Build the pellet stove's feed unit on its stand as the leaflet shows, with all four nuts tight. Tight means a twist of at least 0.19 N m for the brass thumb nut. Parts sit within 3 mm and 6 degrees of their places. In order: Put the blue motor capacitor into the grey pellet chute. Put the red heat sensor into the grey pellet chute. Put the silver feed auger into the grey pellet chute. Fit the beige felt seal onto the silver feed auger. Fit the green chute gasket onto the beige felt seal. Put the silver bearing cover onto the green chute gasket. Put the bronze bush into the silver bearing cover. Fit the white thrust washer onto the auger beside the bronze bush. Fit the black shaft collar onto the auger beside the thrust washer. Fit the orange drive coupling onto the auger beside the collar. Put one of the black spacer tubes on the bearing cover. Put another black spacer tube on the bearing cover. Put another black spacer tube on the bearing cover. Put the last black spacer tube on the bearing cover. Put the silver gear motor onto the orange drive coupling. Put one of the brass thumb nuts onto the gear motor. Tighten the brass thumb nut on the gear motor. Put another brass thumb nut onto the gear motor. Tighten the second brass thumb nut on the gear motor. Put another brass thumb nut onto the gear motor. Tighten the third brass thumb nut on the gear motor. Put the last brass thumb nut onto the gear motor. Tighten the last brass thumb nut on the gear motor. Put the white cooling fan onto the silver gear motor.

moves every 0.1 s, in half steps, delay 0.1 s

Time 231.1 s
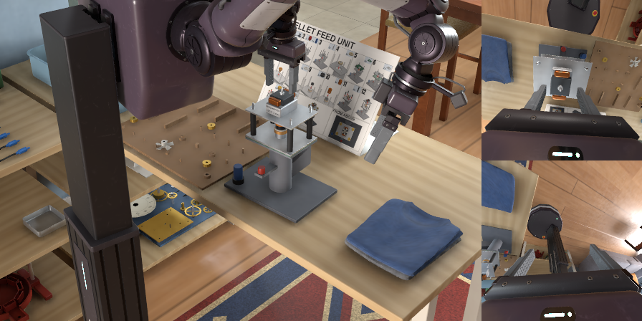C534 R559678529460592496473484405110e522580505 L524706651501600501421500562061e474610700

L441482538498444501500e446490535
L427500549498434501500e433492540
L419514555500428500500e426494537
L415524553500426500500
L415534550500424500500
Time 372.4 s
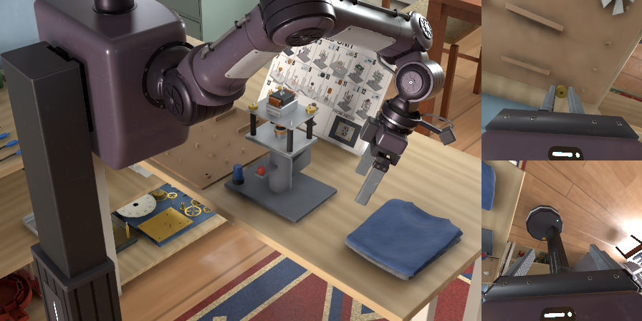C534 R552686513461592492483484403110e518589485 L419777743500600500448500415023e401659686

R498452497e502456506 L498450497e503458500
R499462498e505460504 L499460498e510464500
R499478498e508474501 L499476498e513478500
hold
hold
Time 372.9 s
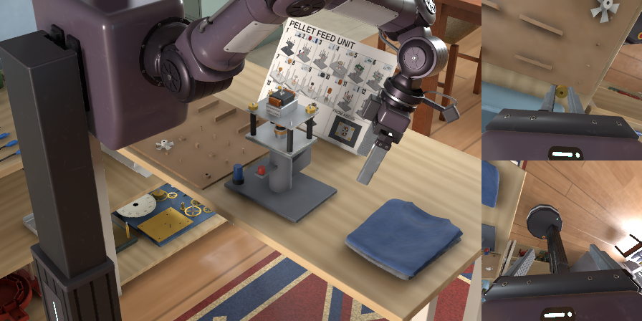C534 R551678513461592492483484403110e518581485 L419769743500600500448500415023e401650686

hold
hold
hold
L499480481500494500500
L503462463500490500500
L516446448500488500500
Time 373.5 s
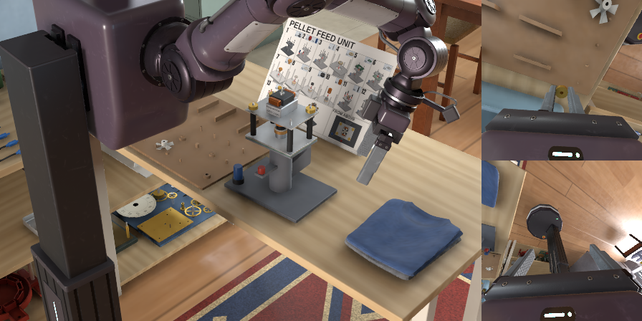C534 R552678513461592492483484403110e518581485 L419766741499600501450500413023e395646686

L533442433500484500500
L553444426500482500500
L564448425498480501500
L570452426497480500500
L573456427499480498500
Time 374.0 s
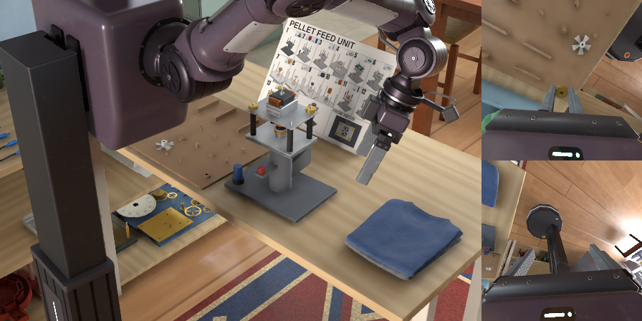C534 R551677513461592492483484403110e518581485 L432752723499600501465500406023e384639683

L574458428500480500500
L575458427498482501500
L577458429498482501500e538492514
L575458430500480500500
L573458431500480500500
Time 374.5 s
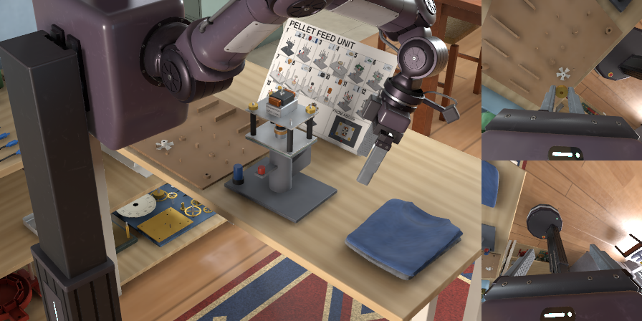C534 R551677513461592492483484403110e518581485 L453740703499600500483500402023e390637685

L573458431497480500500
L573456431499480498500
L573454431500480500500
L573454431500480500500e580482511
L573454431500480500500e586464509
